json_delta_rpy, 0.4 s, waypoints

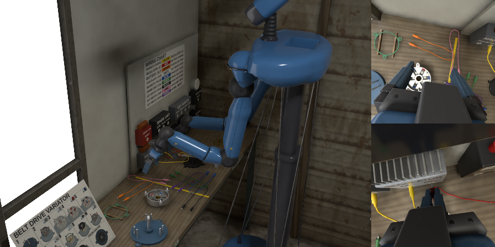R 610 -95 60, 50 0 -87, 0 -100 0, 11. L 500 322 170, 42 0 -91, 0 -100 0, 94. Base. Camera -481 1936 1256, 40 -82 -41, -90 -44 1

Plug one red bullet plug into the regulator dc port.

{"right": {"position": {"x": 2.9, "y": 0.3, "z": -0.2}, "rotation": {"roll": 0.1, "pitch": -0.1, "yaw": 0.0}, "grip": 0.00}, "left": {"position": {"x": 0.1, "y": 0.0, "z": -0.1}}, "base": {"forward": -0.1, "left": 0.0, "turn_left": 0.0}}
